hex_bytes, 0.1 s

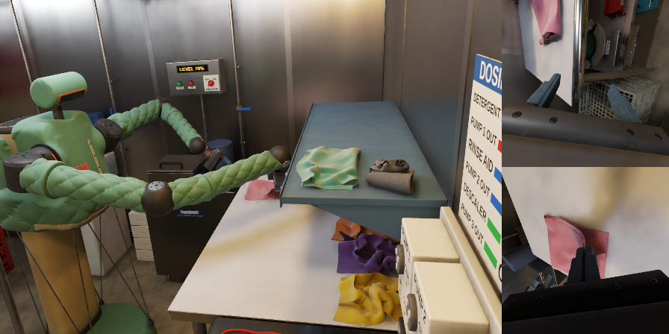R 61 690 1623, -6 83 56, 10 56 -82, 2. L -166 717 1904, 70 62 -35, -55 79 28, 80. Base. Camera 1646, -3 34 94, 100 8 0

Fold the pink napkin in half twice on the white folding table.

7C47D47CC81080382EF34800800800800800800463800800800
